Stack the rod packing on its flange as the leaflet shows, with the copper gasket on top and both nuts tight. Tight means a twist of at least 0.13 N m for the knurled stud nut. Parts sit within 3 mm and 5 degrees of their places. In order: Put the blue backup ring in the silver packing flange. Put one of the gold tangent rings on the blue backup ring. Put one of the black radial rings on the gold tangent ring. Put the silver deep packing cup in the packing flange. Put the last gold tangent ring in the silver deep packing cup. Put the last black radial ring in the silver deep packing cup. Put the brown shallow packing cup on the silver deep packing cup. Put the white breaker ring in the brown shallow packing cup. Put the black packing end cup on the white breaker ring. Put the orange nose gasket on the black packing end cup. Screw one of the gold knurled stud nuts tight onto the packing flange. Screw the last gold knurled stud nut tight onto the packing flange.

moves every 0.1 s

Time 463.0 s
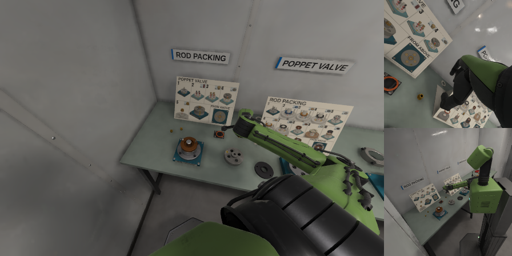C549 R570626371537588529522462590036t515512612i515582613m506543575r490540566e605594287 E474549

B556499472
B563499468
B567498464
R501500500 B569498462
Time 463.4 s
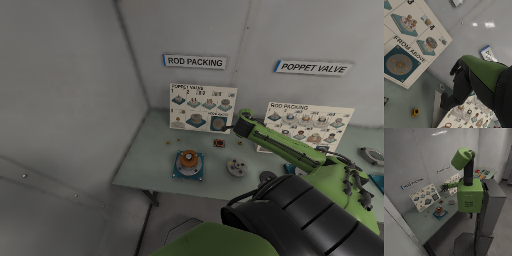C549 R570627371537588529522462590036t515512612i515582613m506543575r490540566e605594286 E474549

B566498463
B562498466
B556498469
R500499498 B547499475
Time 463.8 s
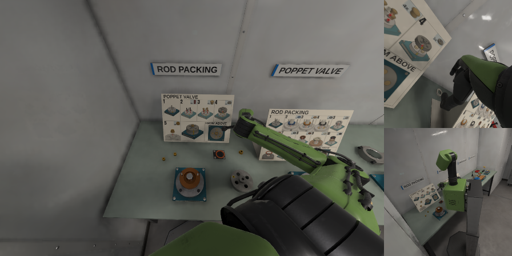C549 R570627371537588529522462590036t515512612i515582613m506543575r490540566e606593285 E474549

R500499498 B536499482
B523500488
R500499498
hold
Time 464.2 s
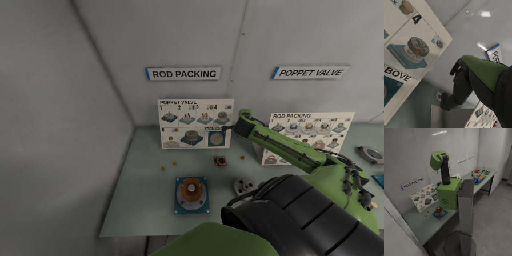C549 R570627371537588528522462590036t515512612i515582613m506543575r490540566e605594285 E474549

hold
hold
hold
hold
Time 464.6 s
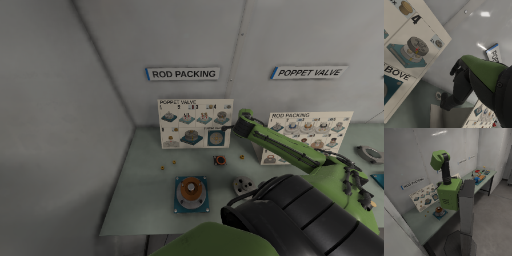C549 R570627371537588529522462590036t515512612i515582613m506543575r490540566e605594286 E474549

hold
hold
hold
hold
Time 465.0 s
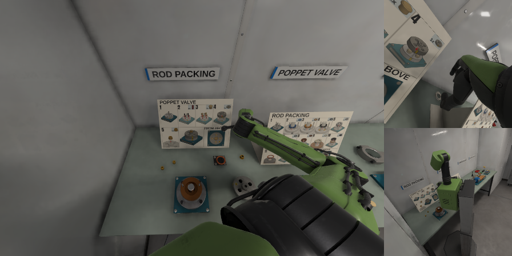C549 R570627371537588529522462590036t515512612i515582613m506543575r490540566e605594286 E474549

hold
R500498500
R500491500e500491500
R500482500e500483500
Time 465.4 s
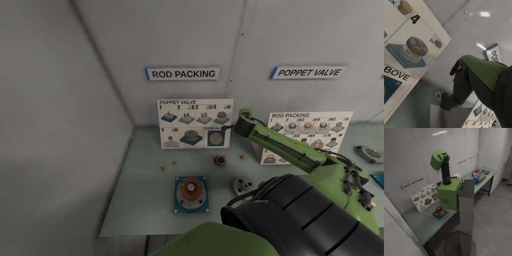C549 R570626371537588529522462590036t515512612i515582613m506543575r490540566e605593286 E474549

R500475500e500476500
R500471499e500475501
R500472499e500474501
R500475500e500476500
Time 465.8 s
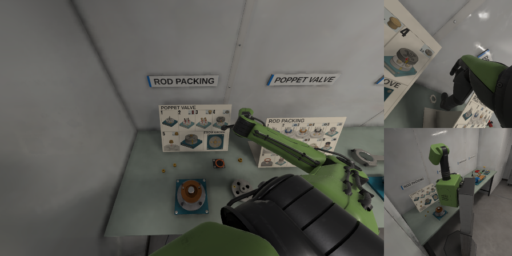C549 R570626371537588529522461590036t515512612i515582613m506543575r490540566e605592286 E474549

R501480500e500477499
R500488500e500484499
hold
hold
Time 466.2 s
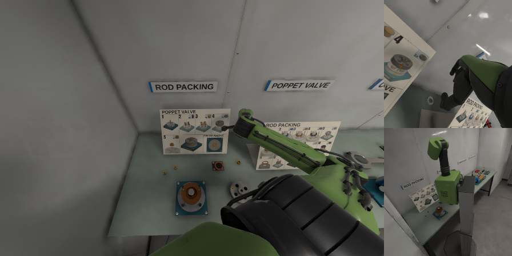C549 R570627371537588529522462590036t515512612i515582613m506543575r490540566e605594286 E474549

hold
hold
R501500501
R506501506500503501500
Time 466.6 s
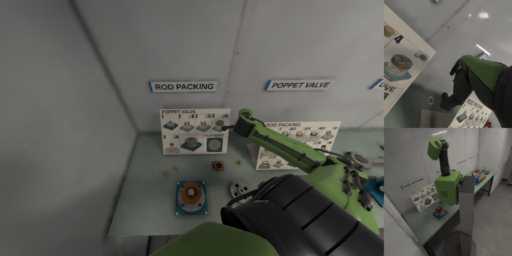C549 R570627371537588529522462590036t515512612i515582613m506543575r490540566e605594286 E474549

R514503513501506502500
R526506524502511503500
R538508532502516504500
R544512534502520506500
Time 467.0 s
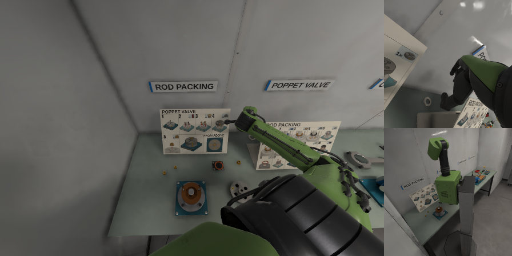C549 R580629380537589525536461585036t515512612i515582613m506543575r490540566e602597288 E474549

R547515532502521508500
R549520529502522509500
R549523525501522510500
R546529520500522511500
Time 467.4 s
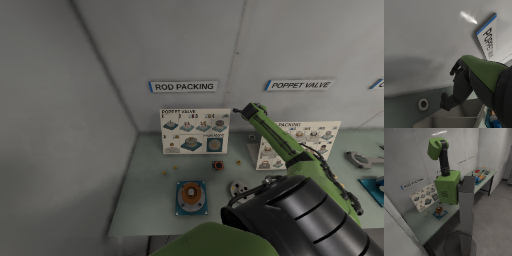C549 R599638392532594515565467569036t515512612i515582613m506543575r490540566e593602295 E474549

R540533514498522512500
R531538508497521513500
R522540502496520513500
R512538498496517512500
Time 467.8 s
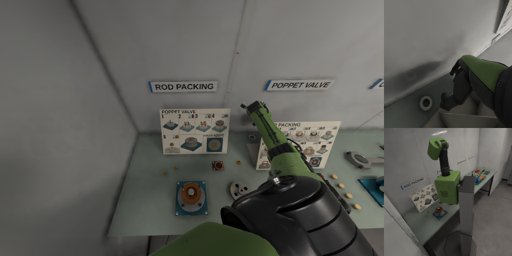C549 R612653396517598503587484547036t515512612i515582613m506543575r490540566e582604306 E474549

R504532496497514510500
R499523495498509507500
R498515496498505505500
R498506498499502502500
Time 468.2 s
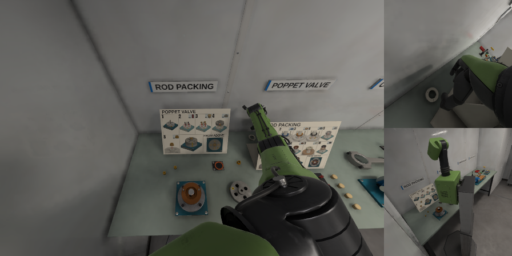C549 R612663394506600498594495535036t515512612i515582613m506543575r490540566e575602312 E474549

hold
R500500499
hold
hold
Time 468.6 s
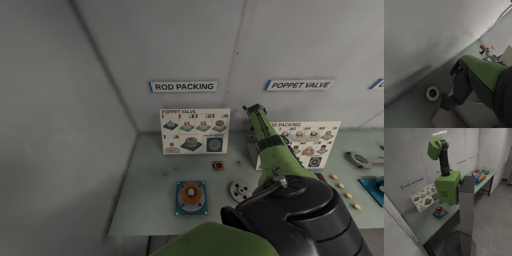C549 R612664394505600497594496534036t515512612i515582613m506543575r490540566e574602313 E474549

R498500499
R497500498
hold
hold
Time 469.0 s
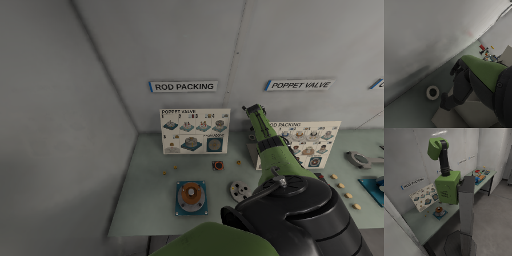C549 R611665394506600497594496534036t515512612i515582613m506543575r490540566e575603312 E474549

hold
R500501500
R500506500e500506501
R499514500e500514501
R499523500e499520501
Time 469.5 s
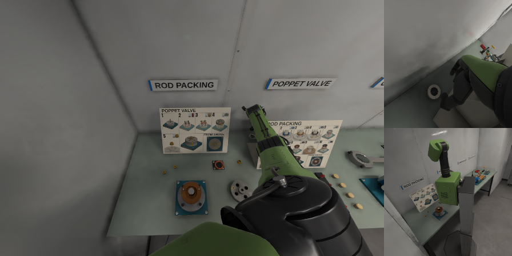C549 R611665394505600497594496534036t515512612i515582613m506543575r490540566e575602312 E474549

R500527500e499522501
R500526500e499522501
R500522500e500522500
R500521500e500522500
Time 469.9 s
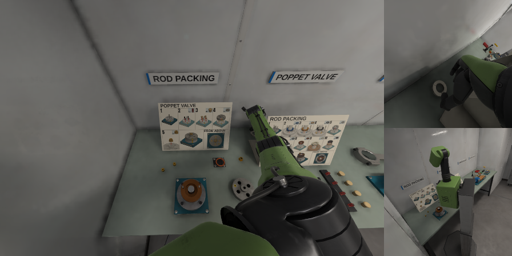C549 R611666394505600497594496534036t515512612i515582613m506543575r490540566e574603312 E474549

R500521500e500522500
R500523500e500522501
R500522501e500522501
R500520500e500522500
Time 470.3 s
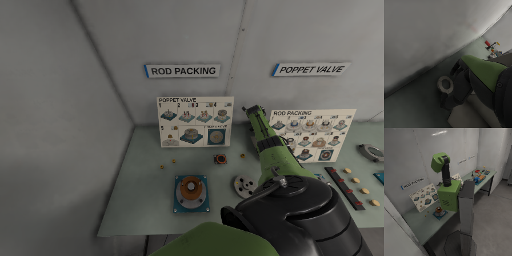C549 R611666394505600497594496534036t515512612i515582613m506543575r490540566e574602312 E474549

R500514500e501520500
R500507500e501512500
hold
hold
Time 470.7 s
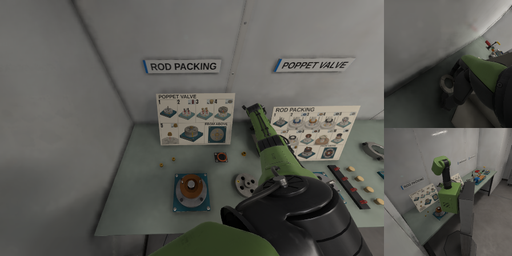C549 R611664394505600497594496534035t514512612i515582613m506543575r490540566e575602313 E474549

hold
hold
R500506499t502503496i501497495
R501508499t501505495i501495495
R501507498i501495496
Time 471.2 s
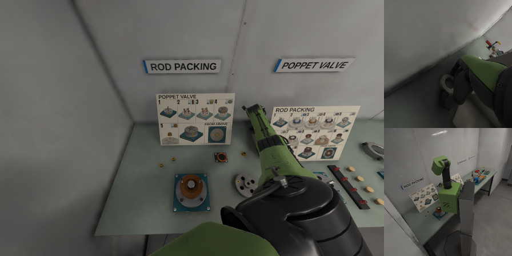C549 R611665394505600497594496534031t515515608i516579609m506543575r490540566e574602313 E474549

Rt501505499i501496499
R500503499t500501500i500499500m500500499r500500499
Rt500503500i500496499m500500497r500500497
Rt500504500
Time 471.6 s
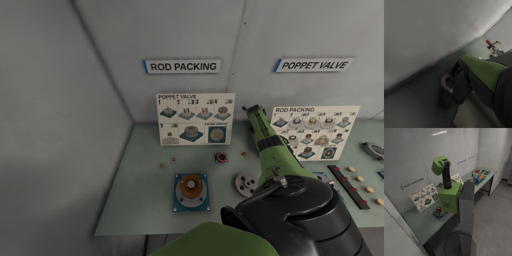C549 R611666394505600497594496534029t515517607i516578608m506543574r490540565e574602313 E474549

Rt501505499i501494498m500500497r500500497
Rt501507499i501492498m500500497r500500497
Rt502513497i502487496m500500497r500500497
Rt502520495i503481493m500500497r500500497
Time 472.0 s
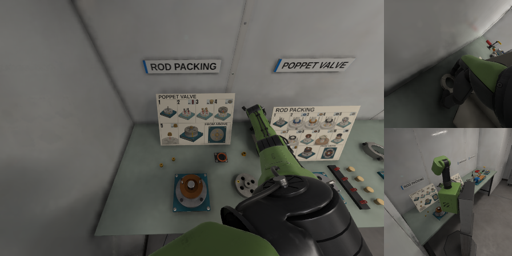C549 R611666394505600497594496534027t516518607i516577607m506544569r490540561e574602313 E474549

Ri503481493m500500497r500501497
Ri503480493m500500497
Rm500500497r500501498
Rm500500497r500501498
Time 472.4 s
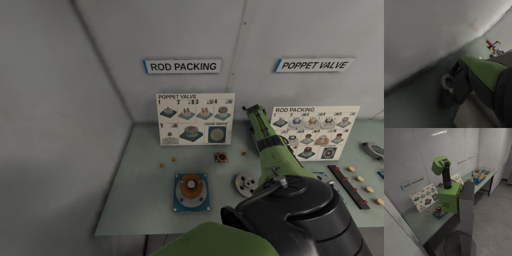C549 R611666394505600497594496534027t516518607i516577607m506544566r490541558e574602313 E474549

hold
R501499499t502520494m500501498r500501499e500498499
R501492499e500491499
R500482499e501483499
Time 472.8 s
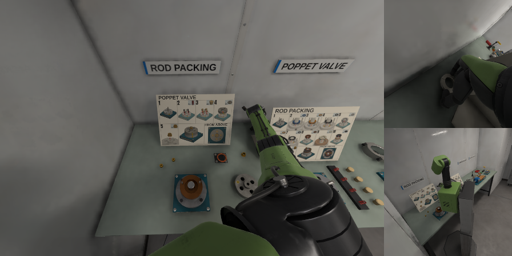C549 R611666394505600497594497534028t516518607i516577607m506545563r490543556e574603312 E474549

R500474499e501478499
R499471498e501477499
R500474499e501476500
R500475500500500501500e500476500
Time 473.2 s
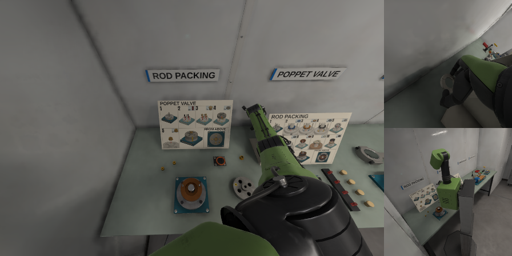C549 R611665394506600497594496534028t516518607i516577608m506545563r490543556e575604312 E474549

R500477500e500476501
R499476499e500477500
R499476499e500477500
R500478499e499477500
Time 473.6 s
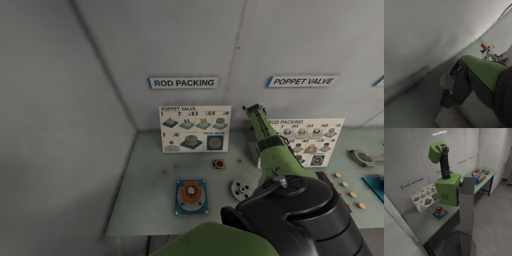C549 R611665394505600497594496534028t516518607i516577608m506545563r490543556e575602312 E474549

R500485500e499480500
hold
hold
R500500500
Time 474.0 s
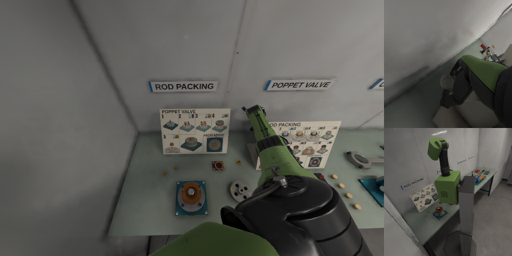C549 R611666394505600497594497534028t516518607i516577608m506545563r490543556e574603312 E474549

hold
hold
R495492501501498499500
R488485503501496498500
R477475504501493496500
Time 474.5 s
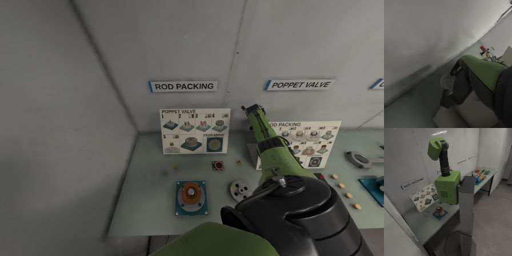C549 R609663394506600498593495536028t516518607i516577607m506545563r490543556e575604311 E474549

R467468502502490496500
R458464497502488495500
R454464491501488496500
R453465485501488496500
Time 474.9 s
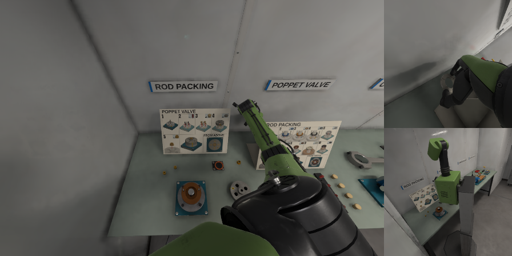C549 R596651394513599502587488548027t516518607i516577607m506545563r490543556e579607304 E474549

R454467480501488496500
R456470473501488497500
R457471468500488497500
R460473463500489497500
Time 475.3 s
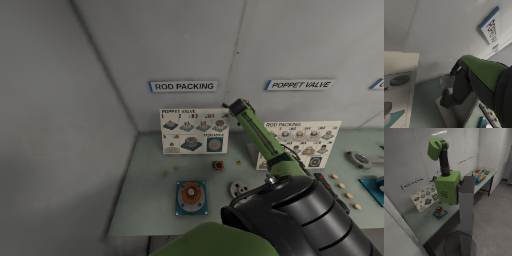C549 R576636383518598507575482563027t516518607i516577607m506545563r490543556e583610298 E474549

R463476460500489498500
R469480462499491498500
R476484466499492498500t500519493r500501499
R484489475499495499500
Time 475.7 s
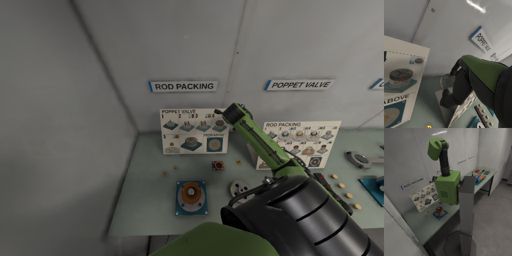C549 R564627368520597510565479573027t516518607i516577608m506545563r490543556e587611293 E474549

R490494485499497500500
R495498493
hold
R499500500
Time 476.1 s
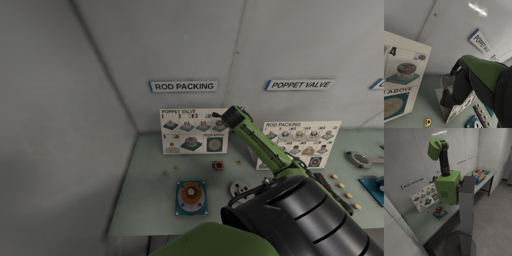C549 R561626363520597510563479575027t516519607i516577608m506545563r490544555e587611291 E474549

hold
hold
B494500501
B485500502
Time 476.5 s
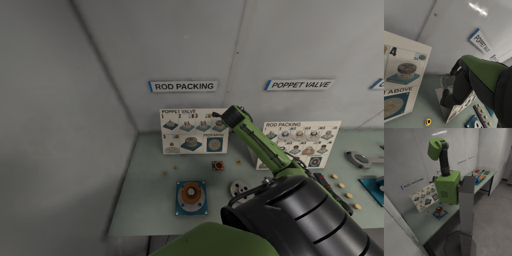C549 R561626363520597509563480575027t516519607i516577608m506545563r490544555e587612291 E474549

B473500504
B463500507
B453499509
B445499510
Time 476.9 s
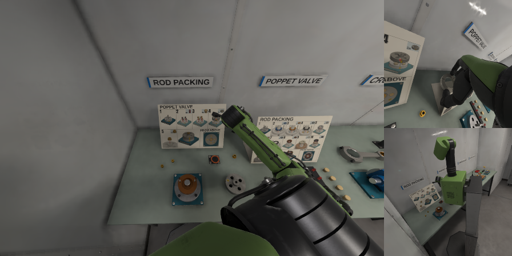C549 R561626364520597509563480575027t516519607i516577608m506545563r490544555e586612291 E474549

B438499509
B433499508
B430499508
B428499508
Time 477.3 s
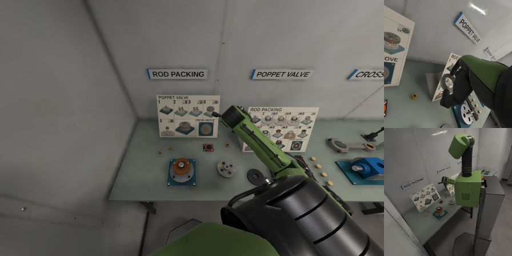C549 R561626364520597510563480575027t516519607i516577608m506545563r490544555e587612291 E474549

B429499508
B432499507
B437499506
B443499505
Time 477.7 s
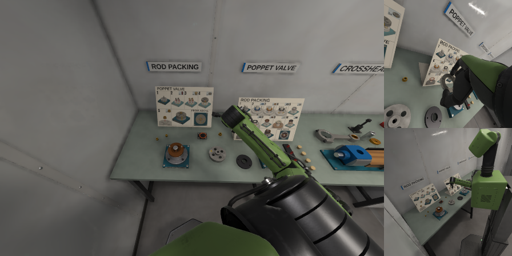C549 R561626364520597510563479575027t516519607i516577608m506545563r490544555e586612292 E474549

B451499504
B460500502
B470500502
B482500501
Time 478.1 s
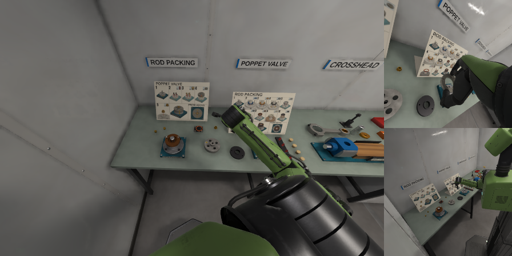C549 R561626364520597510563479575027t516519607i516577608m506545563r490544555e586612293 E474549

hold
hold
R497501503 B500500500
R493503503499497501500
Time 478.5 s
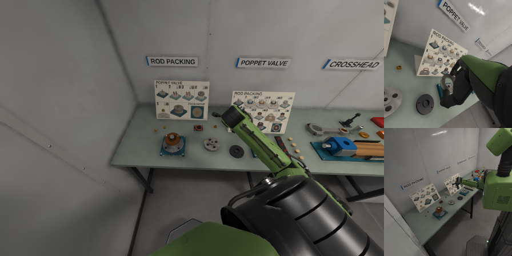C549 R561626363520597509563480575027t516519607i516577608m506545563r490544555e587612291 E474549

R487507503498493502500
R474518509495487504500
R461529517492482505500
R453533519491480505500
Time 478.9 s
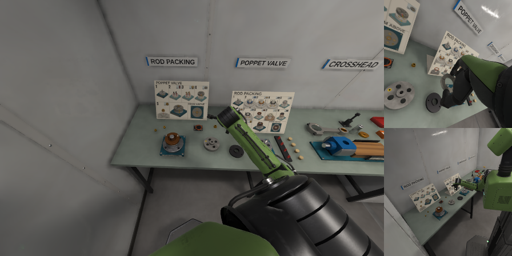C549 R551633368514599506551488585027t516519607i516577608m506545563r490544555e577618292 E474549

R450532517491479504500
R448529514493478504500
R446526512494478504500
R445524510496478504500
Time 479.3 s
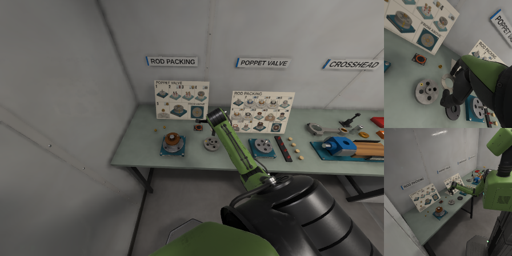C549 R530645373509600497524500597027t516519607i516577608m506545563r490544555e559626293 E474549

R443523509497478504500
R442520507498479503500
R440516505499479503500
R439514502500479503500
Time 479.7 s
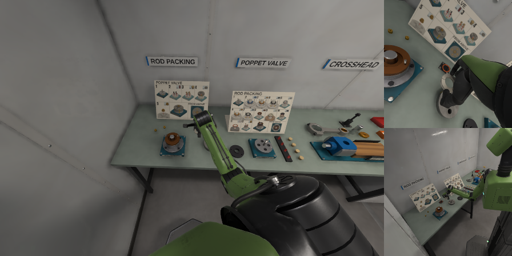C549 R510653376506600495497505600027t516519607i516577608m506545563r490544555e541629293 E474549

R438513500501480503500
R436511499502480504500
R437509498502481503500
R444508495502483503500
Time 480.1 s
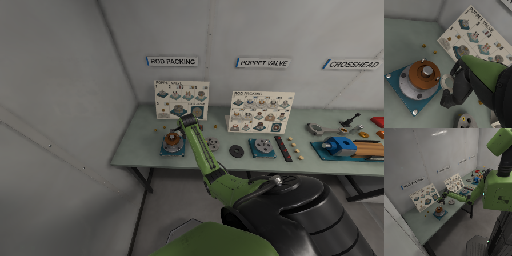C549 R481658376502600498465503594027t516519607i516577608m506545563r490544555e524629292 E474549

R453506494503486502500
R468506495502490502500
R481505497502495501500
R492504498501498501500
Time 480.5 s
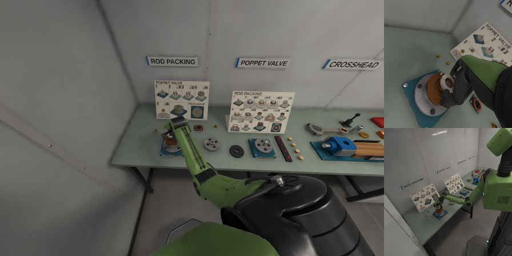C549 R467661374500600501452499587027t516519607i516577608m506545563r490544555e515627291 E474549

hold
hold
hold
R501501499
R503502499500501500500
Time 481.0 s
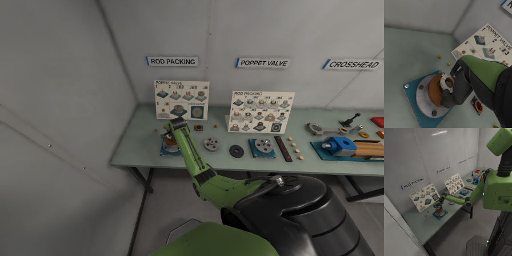C549 R466661374500600501451499587027t516519607i516577608m506545563r490544555e515627290 E474549

hold
R502500500
hold
hold
hold
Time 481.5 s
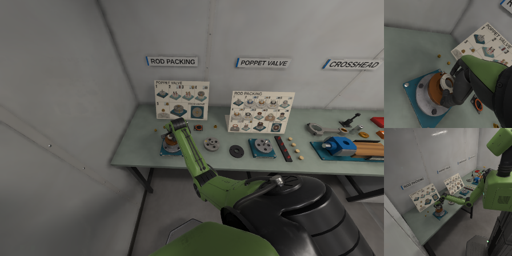C549 R467662373500600501452499588027t516519607i516577608m506545563r490544555e516628290 E474549

hold
R500500501
R500502501
R500504501
R500505500
